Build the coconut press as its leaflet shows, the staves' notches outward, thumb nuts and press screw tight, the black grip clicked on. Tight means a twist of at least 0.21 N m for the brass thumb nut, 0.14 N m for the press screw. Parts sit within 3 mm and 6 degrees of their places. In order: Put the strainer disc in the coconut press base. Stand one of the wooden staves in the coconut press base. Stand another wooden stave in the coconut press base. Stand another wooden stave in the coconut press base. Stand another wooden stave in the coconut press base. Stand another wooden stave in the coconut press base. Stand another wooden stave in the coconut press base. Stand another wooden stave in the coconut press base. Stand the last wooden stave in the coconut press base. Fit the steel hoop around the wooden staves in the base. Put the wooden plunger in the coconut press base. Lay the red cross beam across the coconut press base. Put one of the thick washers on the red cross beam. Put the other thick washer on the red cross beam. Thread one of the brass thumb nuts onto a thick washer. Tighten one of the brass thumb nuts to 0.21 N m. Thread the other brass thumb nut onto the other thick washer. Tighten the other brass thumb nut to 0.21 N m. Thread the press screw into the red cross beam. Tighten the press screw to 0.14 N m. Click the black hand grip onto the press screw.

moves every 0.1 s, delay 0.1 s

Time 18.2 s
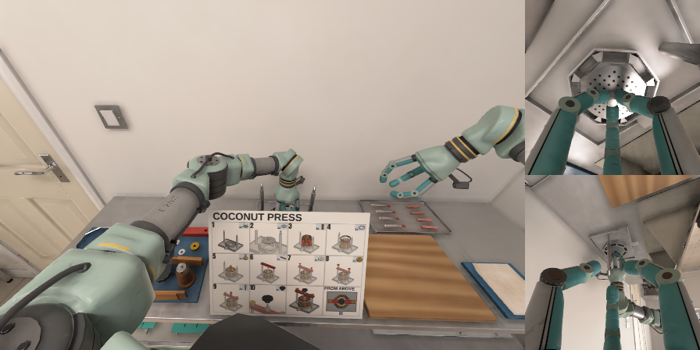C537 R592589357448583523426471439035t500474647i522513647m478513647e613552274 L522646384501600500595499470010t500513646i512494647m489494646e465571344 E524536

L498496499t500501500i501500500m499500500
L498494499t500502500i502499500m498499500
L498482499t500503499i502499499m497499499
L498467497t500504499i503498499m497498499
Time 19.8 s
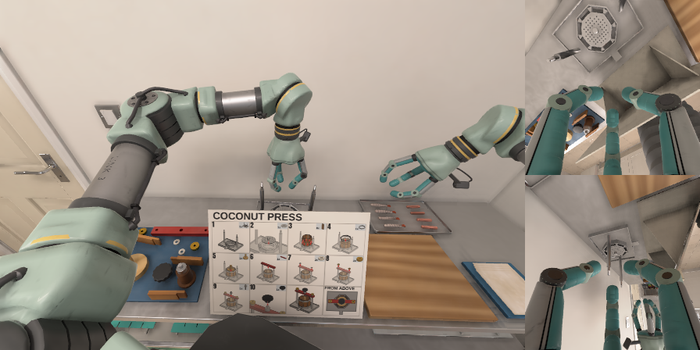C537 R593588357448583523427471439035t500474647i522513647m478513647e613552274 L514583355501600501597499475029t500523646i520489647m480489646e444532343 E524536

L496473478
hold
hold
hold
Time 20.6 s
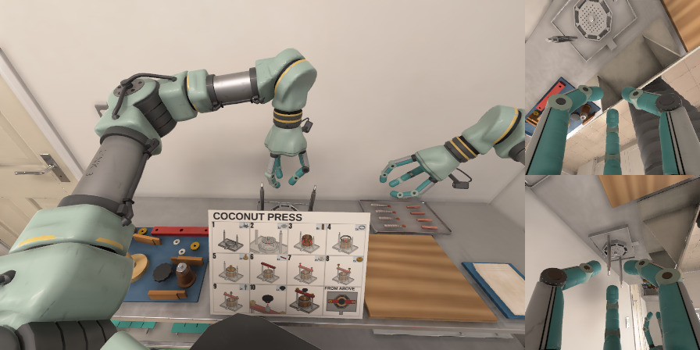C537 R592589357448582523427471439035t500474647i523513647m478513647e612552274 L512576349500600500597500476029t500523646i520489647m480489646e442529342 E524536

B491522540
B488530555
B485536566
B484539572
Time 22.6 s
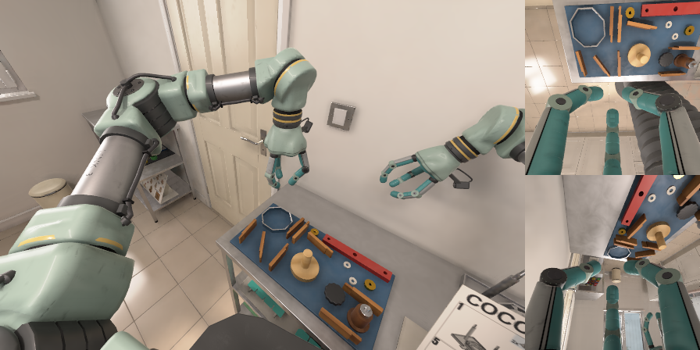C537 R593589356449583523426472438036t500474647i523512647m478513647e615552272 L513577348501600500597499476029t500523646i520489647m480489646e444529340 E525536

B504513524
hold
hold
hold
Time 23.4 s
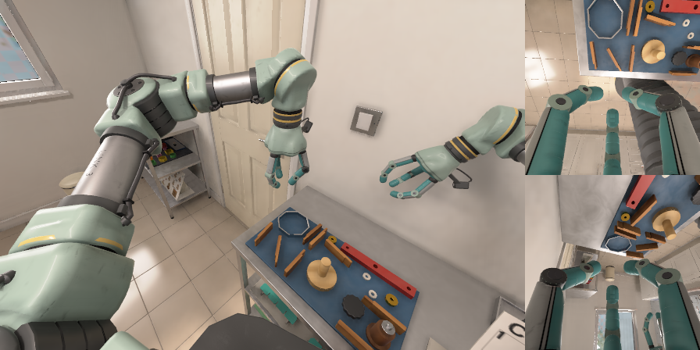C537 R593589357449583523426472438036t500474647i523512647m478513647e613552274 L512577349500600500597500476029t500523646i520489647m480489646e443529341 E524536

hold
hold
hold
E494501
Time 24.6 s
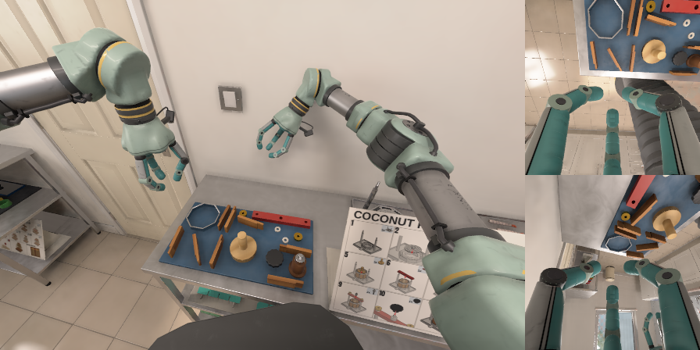C541 R479587387447583482489472405036t500474647i523512647m478513647e550550341 L426575327500600500587500550029t500523646i520489647m480489646e381527273 E481541

hold
hold
hold
hold
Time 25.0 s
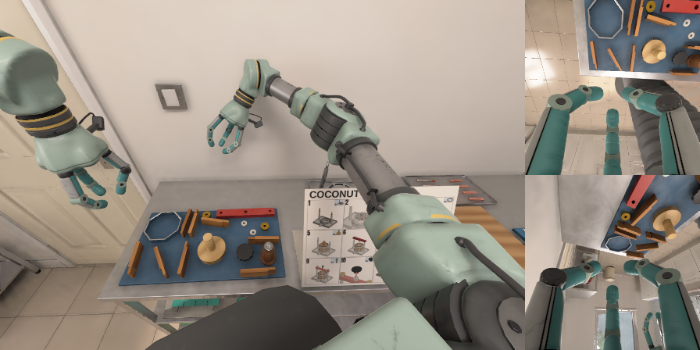C542 R465587385449583477498472404036t500474647i523512647m478513647e540550345 L417575320500600500582500557029t500523646i520489647m480489646e377527263 E476541

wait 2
L500514498
L500530498
L500551497
L500561498
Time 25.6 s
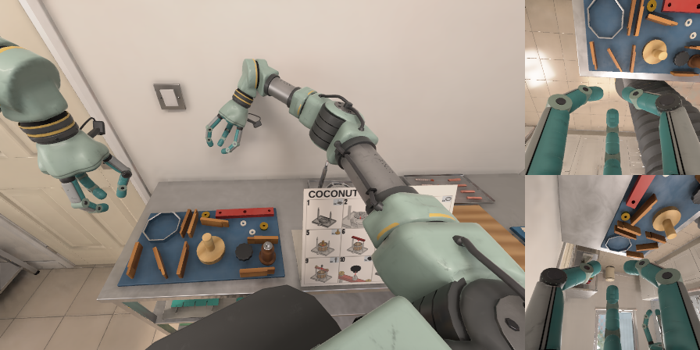C542 R464587385449583477498472404036t500474647i523512647m478513647e540550345 L417581320500600500582500557029t500523646i520489647m480489646e375533263 E476541

L500568497
L501569498
L502570498
L502571498
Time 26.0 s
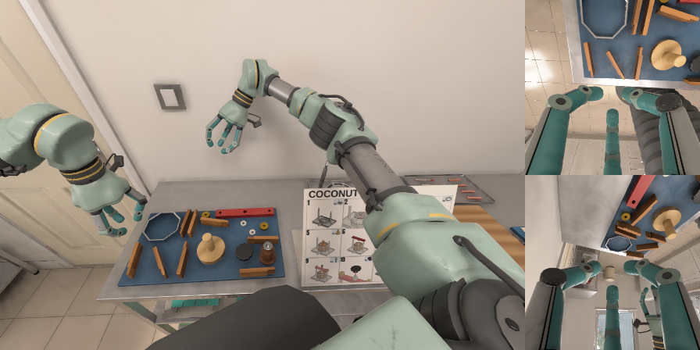C542 R464587385449583477498472404036t500474647i523512647m478513647e540550345 L417608320500600500582500557029t500523646i520489647m480489646e374548264 E476541

L501572498
L501570499
L500561498e504543500
L500547498
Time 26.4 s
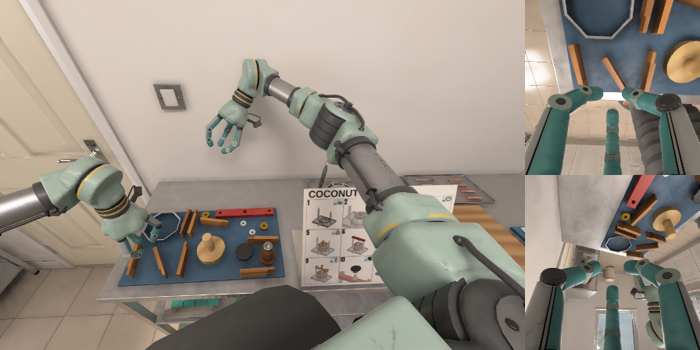C542 R464587385449583477498472404036t500474647i523512647m478513647e540550345 L417630319500600500582500557029t500523646i520489647m480489646e374563265 E476541

L500527498
L501511499
hold
hold
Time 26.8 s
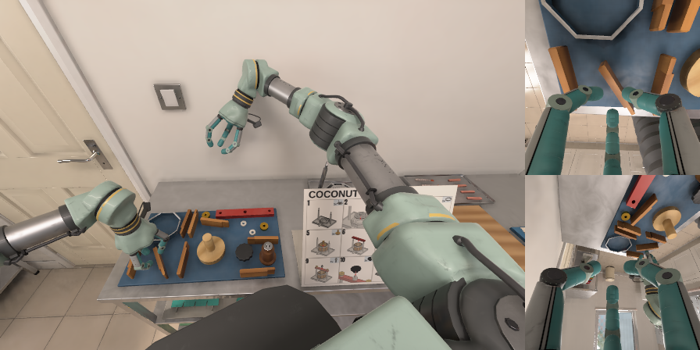C542 R464587385449583477498472404036t500474647i523512647m478513647e541550345 L417640319500600500582500557029t500523646i520489647m480489646e375569264 E476541

hold
L501507499500499500500
L502516498
L502522497
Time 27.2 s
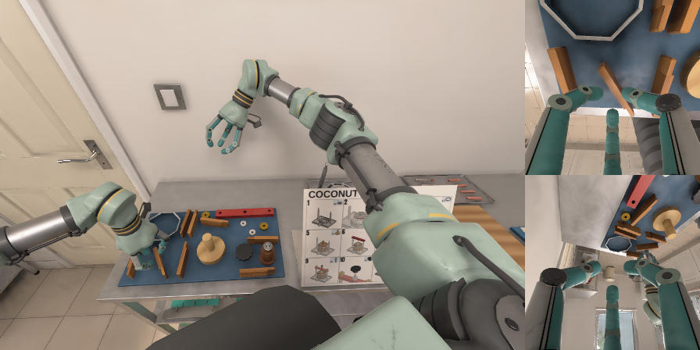C542 R464587385449583477498472404036t500474647i523512647m478513647e540550345 L417642319500600500582500558029t500523646i520489647m480489646e375570264 E476541

L502520497
L502512498
L501505499
hold
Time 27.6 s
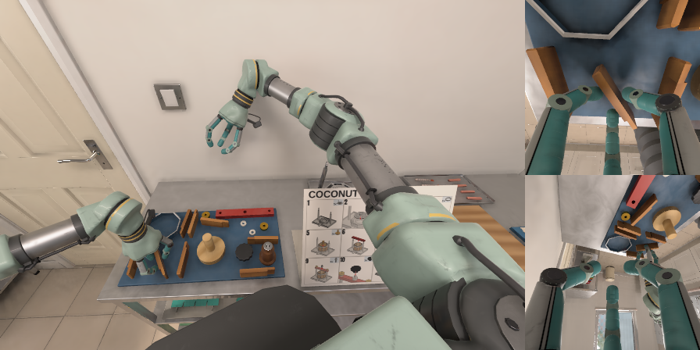C542 R464587385449583477498472404036t500474647i523512647m478513647e540550345 L418648319500600500582500558029t500523646i520489647m480489646e376574264 E476541

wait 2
Rt500505500i495498500m504497500 Lt500492500i492504500m507504500
Lt500499499i497501499m502501499
Rt500502499i497499499m503499499 Lt500495498i493504497m507504497
Rt500505498i493496497m507496497 Lt500496500i495503500m504502500
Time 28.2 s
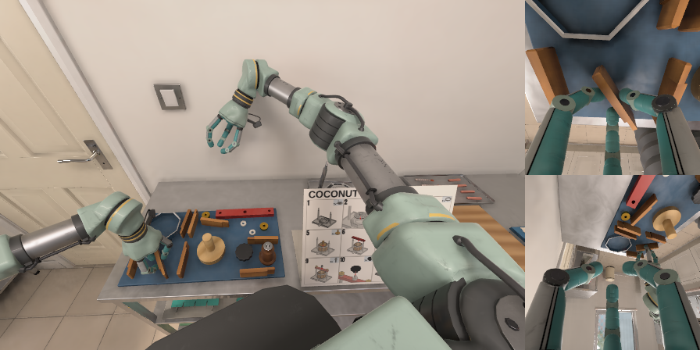C542 R464587385449583477498472404027t500478646i519511646m481511646e540550345 L418648319500600500582500558020t500519646i515491646m484491645e376574264 E476541

Rt500502499i497498499m503499499 Lt500497501i498502501m502501501
Rt500505499i494496498m506497498 Lt500503501i502499501m501501501
Rt500507497i492495496m508495496 Lt500501500i500501500
Rt500507497i492495496m509495496 Lt500495498i494504497m504503498
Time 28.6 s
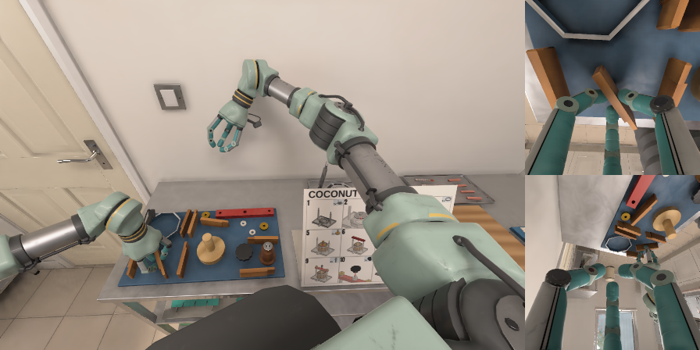C542 R464587385449583477498472404016t500482645i513508644m486508644e540550345 L418648319500600500582500558017t500519647i513492647m487492646e376574264 E476541

Rt500496502i506504503m494503503 Lt500490497i489506495m508505496
Lt500489496i488507494m511506494
Ri508505504 L501491499500498499500i492507495m508506495
L502477499501496498500t500490495
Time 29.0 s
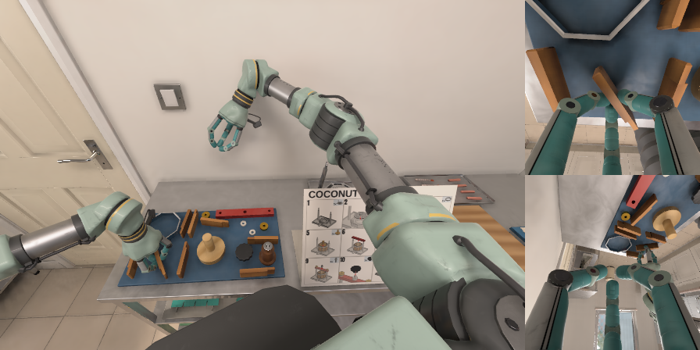C542 R464587385449583477498472404021t500481646i516509646m484509646e540550345 L418648319500600500581500558007t500516646i506493644m493493644e376574264 E476541

L509461504502490495500
L520449511503483491500i495507496
L535449519503476486500
L547455526503472483500
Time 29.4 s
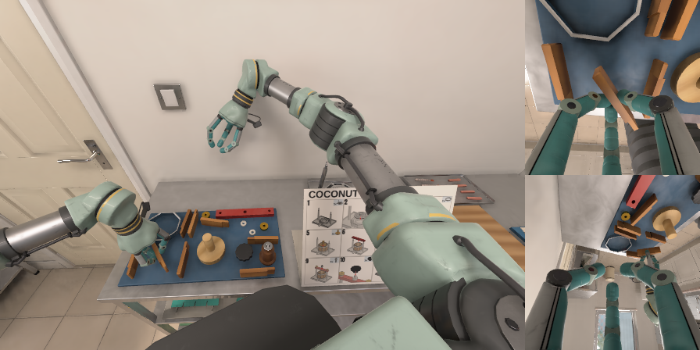C542 R464587385449583477498472404024t500480646i517510647m482510646e541550345 L422635321507600503572493569007t500516646i506493644m493493644e375569265 E476541

R507499495501498501500 L557465530501470480500i495508496m504506497
R518500490502495504500 L561470533500469479500
R533501484505492507500 L562472534498469478500
R546501478506489510500 L563473533497469478500
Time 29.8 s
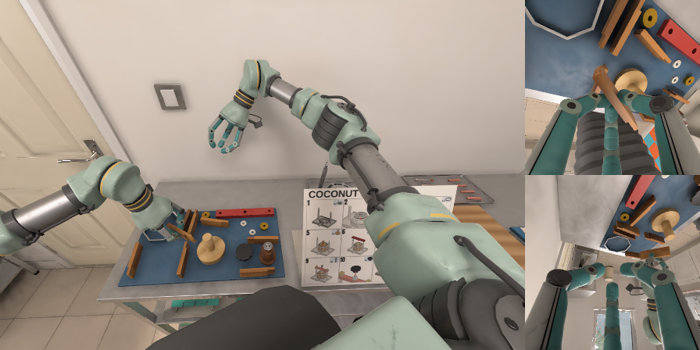C542 R468587383448582477501473404024t500480646i517510647m482510646e549553345 L442623332528596510540479589007t500516646i506494644m492494644e383573273 E476541

R555501474508487511500 L563474532495470478500e536525526
R557501472508485512500 L563475531494470477500
R556501471509485512500 L561476532492471476500i496509496m503507497
R555501471509486512500 L559475534491472475500
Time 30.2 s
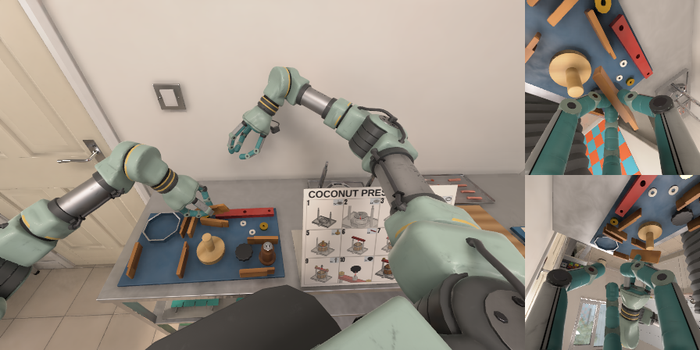C542 R485588375441577476519484403024t500480646i517510647m482510646e573559341 L464613344547586518499480598007t500516646i506494644m492494644e395581281 E476541

R551500474509487511500 L555476533491475476500
R544500477507489509500 L550478528491479479500
R530499483505492506500 L538484519493485484500
R515499490 L521490510496491491500
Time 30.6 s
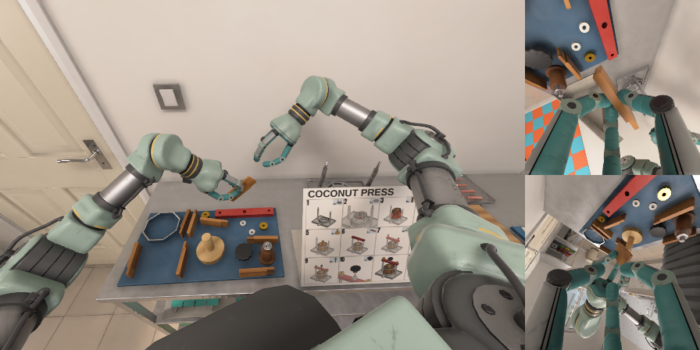C542 R503588366435571474535499406024t500480646i517510647m482510646e591563333 L485605356564573524466498594007t500516646i506494644m492494644e409586288 E476541

R504499495501498501500
hold
Lt500489495i497509497m502507498
hold
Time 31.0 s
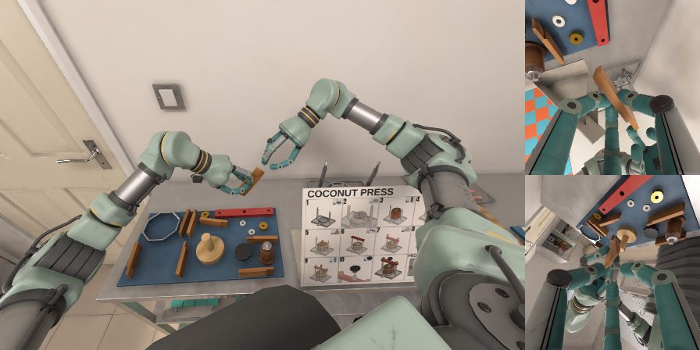C542 R504588365434571474537500407024t500480646i517510647m482510646e592563332 L487604357565571526463501593007t500516646i506494644m492494644e411587288 E476541

hold
L501498498
R499498498
hold
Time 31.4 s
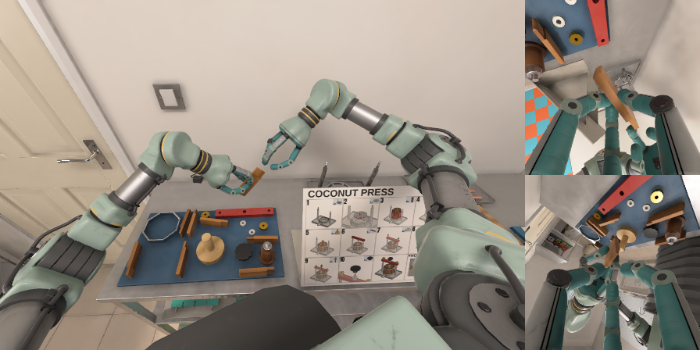C542 R505588365434571474537500407024t500480646i517510647m482510646e592563332 L487604357565571526463501593007t500517647i506494644m492495644e410587288 E476541

hold
R493507496497502500500
R487516493494503499500
R482521491493503499500 Lt500488494i498509497
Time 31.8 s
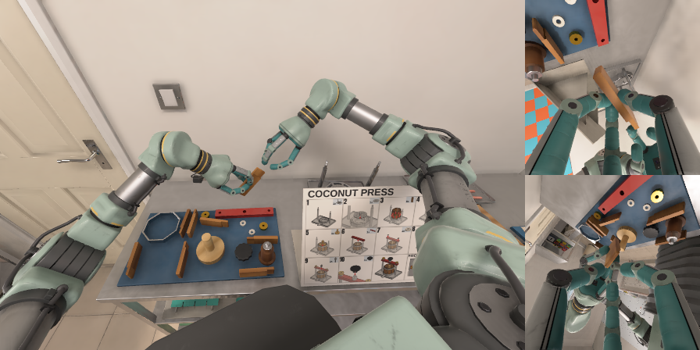C542 R504590365434570473536498407024t500480646i517510647m482510646e592565333 L487604357565571526463501593007t500517647i506494644m492495644e411587288 E476541

R482518491
R488511493
R494505495
Li499509497m501506498
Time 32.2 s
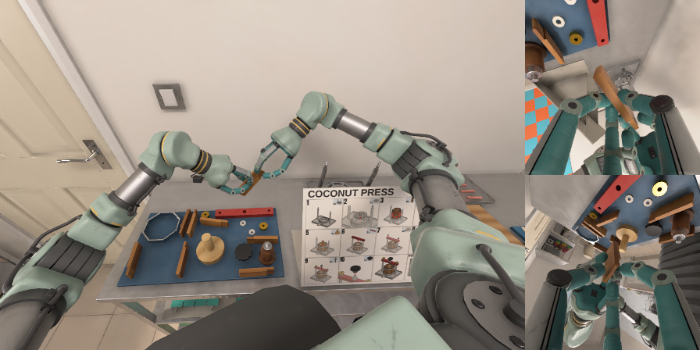C542 R498596362434569471534493406024t500480646i517510647m482510646e589568333 L487604357565571526463501593007t500517647i506495645m492495644e411587288 E476541

hold
hold
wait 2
R498498498
hold
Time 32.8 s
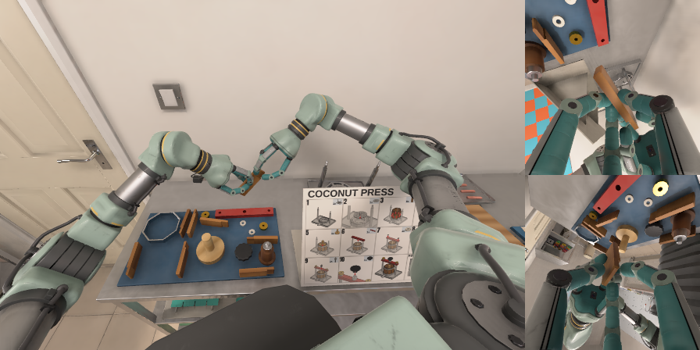C542 R498596362434569471534493406024t500480646i517510647m482510646e589568333 L487604357565571526463501593007t500517647i506495644m492495644e411587288 E476541

R498498498
hold
hold
Rt500504500i496497500m504498500
hold
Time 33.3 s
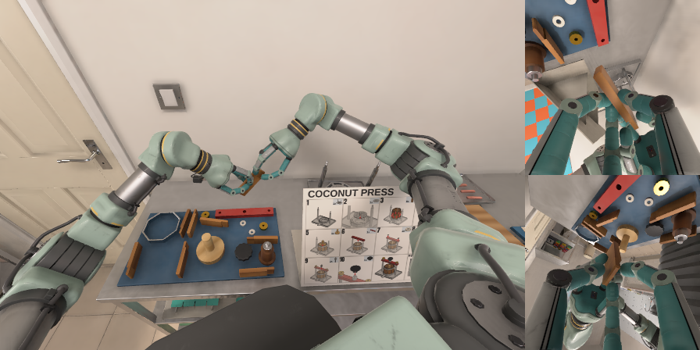C542 R498596362434569471534493406023t500481646i517510647m483510647e589568334 L487604357565571526463501593007t500517647i506495644m492495644e411587288 E476541

Rt500504500i496497500m504498500
Rt500504500i495498500m504498500
Rt500504500i495498500m504498500
Rt500502500i495497500m504497500 Lt500489495i493506495m506505496
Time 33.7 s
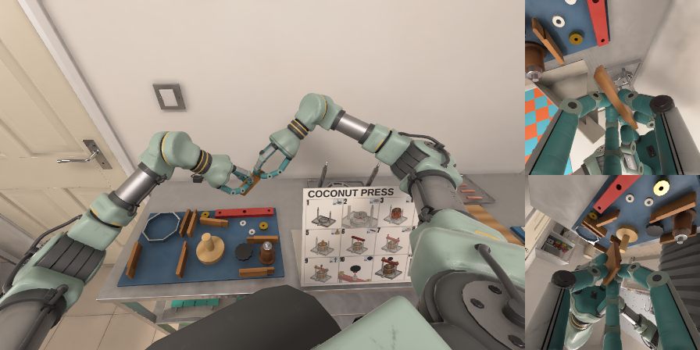C542 R498596362434569471534493406013t500485647i512507647m487507647e589568334 L487604357565571526463501593007t500517647i506495645m492494644e411587288 E476541

Rt500499500i495497500m505497500
Ri495496500m500499500
Ri494496499
Rt500506498i495496496m505497497
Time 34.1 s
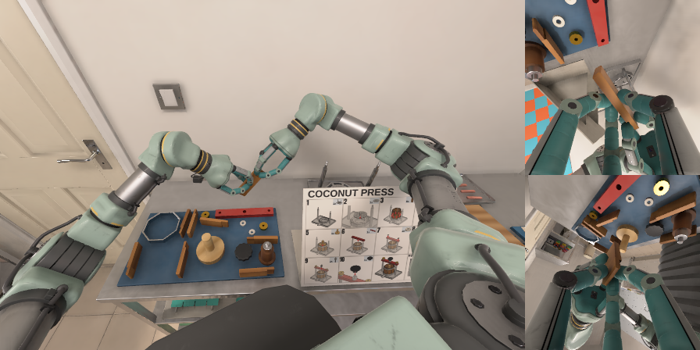C542 R498596362434569471534493406008t500484647i507505648m490506647e589568334 L487604357565571526463501593006t500516647i506494644m493494644e411587288 E476541

Rt500510496i492494493m510494494
Rt500512494i490493491m513493492
Rt500511495
Ri490493493
Ri491493494 Lt500495498i497503498m503503498
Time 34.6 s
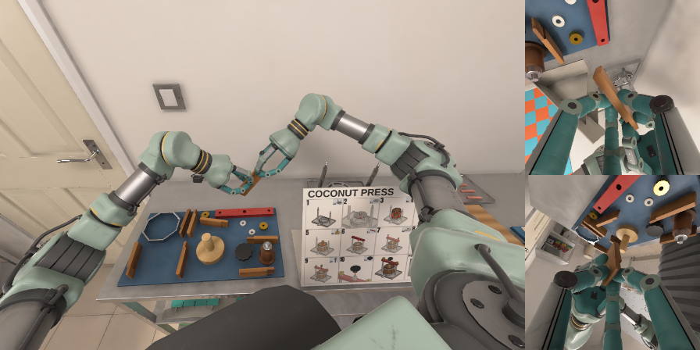C542 R498596362434569471534493406003t500486646i505505645m493505645e589568334 L487604357565571526463501593007t500516647i506494644m492494644e411587288 E476541

Rm510493494 L499498498t500501500i499500500m500501500
L498498498t500502500i501499500m499499500
Lt500502500i503499500m498499500
Lt500503500i504498500m497498500
Lt500506500i510496501m492496501
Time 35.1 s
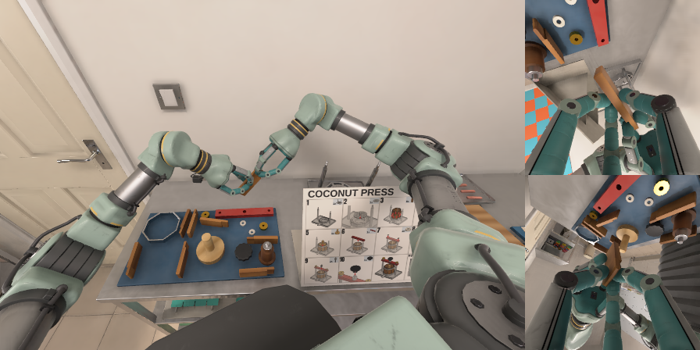C542 R498596362434569471534493406003t500486646i505505646m493505645e589568334 L487604357565571526463501593011t500519647i507492645m491493644e410587288 E476541

Lt500503499i510496501m492497501
Lt500501500i509498502m493497502
L500498498i505499501m495499501
Lm497499501
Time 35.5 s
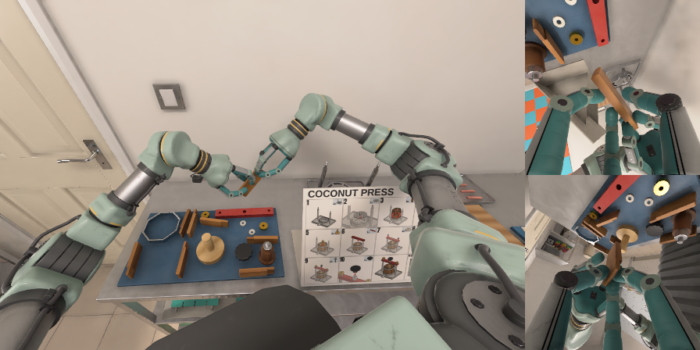C542 R498596362434569471534493406003t500486646i505505646m493505645e589568334 L487604357565571526463501593027t500523647i518489646m483489646e410587288 E476541

hold
L499498498i501500500
R503491500498503498500 L493493495
R508477502494508494500 L482485491499499500500
R517462506488515489500 L470488482492493503500
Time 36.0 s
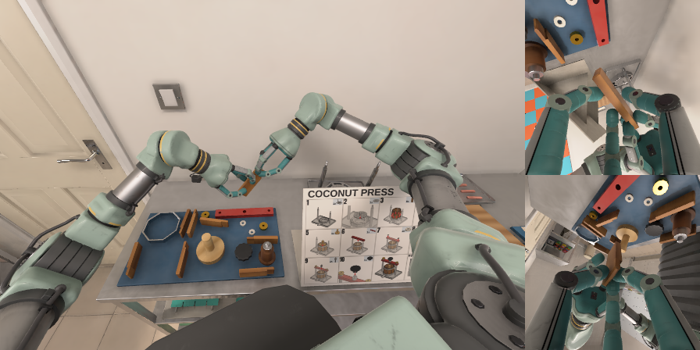C542 R500592363435571472528488405003t500486646i505505646m493505645e589566333 L484601356565571526462501592029t500523647i520489646m481489646e408586287 E476541

R525452510483522484500 L460504472482484507500e475492489
R531452513480528481500 L455521463475475511500e474496486
R534459515479531480500 L454531458472470513500
R534469515479533480500 L454535457472467515500
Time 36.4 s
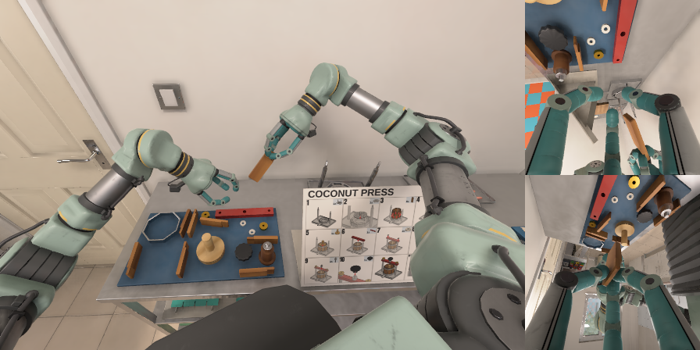C542 R509578368441577474497466406003t500486646i505505646m493505645e590555334 L470607346551583521440517578029t500523647i520489646m481489646e399584283 E476541

R535478516480534480500 L453536458474466516500
R535486515481534480500i491494495 L452536459476464517500
R535492515482535480500 L452535458479463518500
R534496515482535481500i490492493 L454536459482463519500
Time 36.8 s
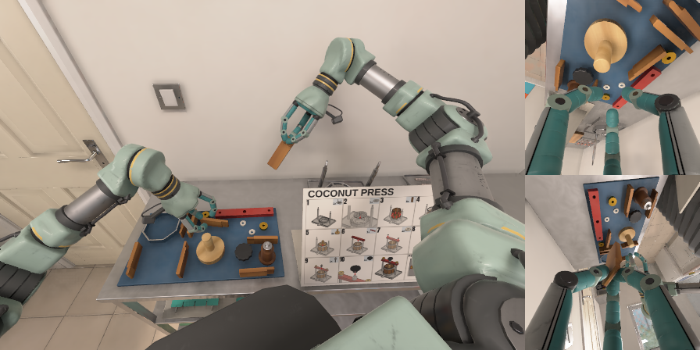C542 R523573374451584477446450432003t500486646i505505646m493505645e591547333 L451622330523597510408518534029t500523647i520489646m481489646e390583277 E476541

R534499516484536481500t500511495 L455538460484463520500e484495487
R534501516485537482500 L463539468488469517500e488494491
R534502516486537482500 L476539479492478513500e494497495
R534502515487538482500 L489532490496488507500e500502499
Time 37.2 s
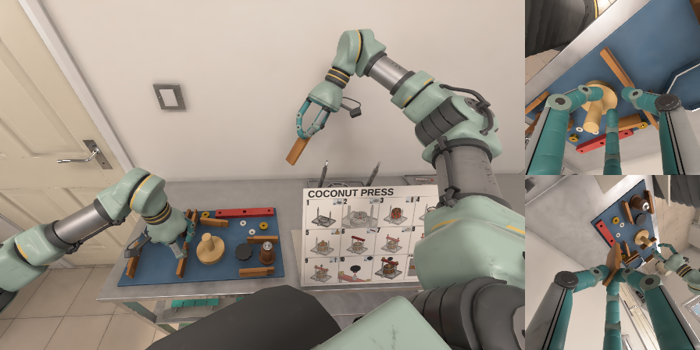C542 R535574380459589480417455467003t500486647i505505646m493505645e592543333 L439634320503600502400503500029t500523647i520489646m481489646e385582272 E476541

R534503515488538482500 L497519496e502503501
R534504515489539483500
R534504515490540484500
R533503515491540484500 L499498498
